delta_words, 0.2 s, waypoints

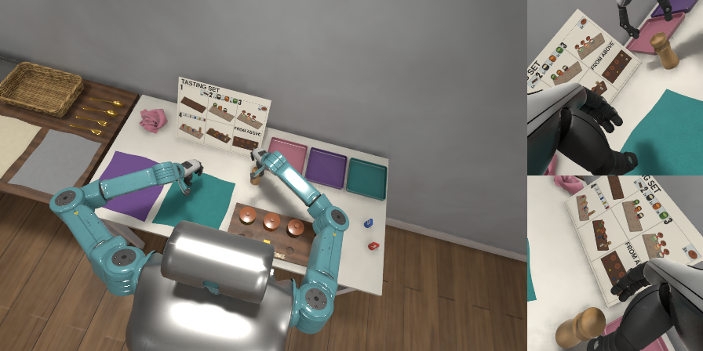R 79 1085 602, 0 100 0, -34 0 94, 67, tips 15 6 125, 21 88 125, 4 88 125. L -178 1069 524, 0 100 0, -50 0 -87, 41, tips 15 -19 124, 21 -74 125, 4 -75 125. Base. Camera 2051, 9 89 46, 100 -10 0

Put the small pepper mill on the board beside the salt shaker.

R down 12 close 4t500503500i500497500m500499500 L right 0 close 1t500500500i500499500m500500500
